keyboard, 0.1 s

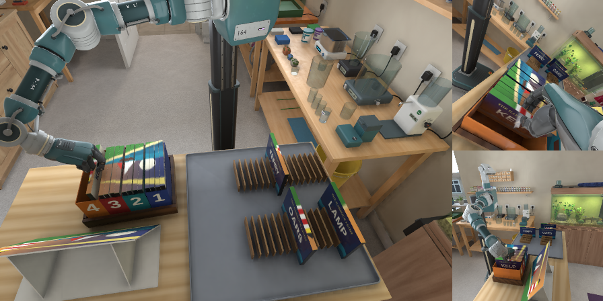R -397 589 435, 8 100 1, 98 -8 19, 9, tips 14 35 123, 23 59 125, 6 59 125, -10 43 56, -22 42 51. Base. Camera 757, 1 76 65, 100 -1 0

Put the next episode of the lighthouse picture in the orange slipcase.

> x9
